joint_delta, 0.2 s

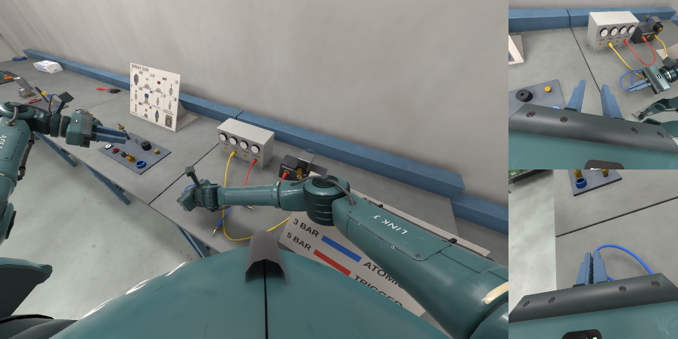R joints 62 -14 -105 59 -156 25 56, 467 277 44, 43 68 -59, 84 -54 -1, 4. L joints 49 53 -14 47 -82 90 -79, 560 476 227, 44 -68 -59, -85 -53 -3, 29. Torso joints 505. Base. Head 3 47. Camera 109 4 573, 68 3 -73, 5 -100 0

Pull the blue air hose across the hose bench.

R489497489472501461483496 B500500500 E500500
